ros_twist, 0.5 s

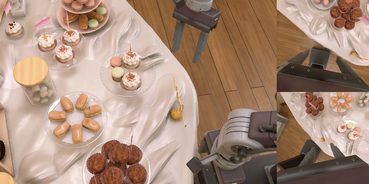R 389 -327 266, 14 31 -94, 65 -75 -15, 60. L 407 8 221, 0 0 -100, 0 -100 0, 110. Camera 637 171 974, -11 -48 -87, -98 18 3

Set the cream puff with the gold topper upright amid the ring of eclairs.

right_twist: {linear: {x: 0.016, y: 0.042, z: -0.080}, angular: {x: 0.31, y: -0.32, z: 0.83}}
right_gripper: {position: 0.060}
left_twist: {linear: {x: 0.000, y: 0.000, z: 0.000}, angular: {x: 0.00, y: 0.00, z: 0.00}}
left_gripper: {position: 0.110}
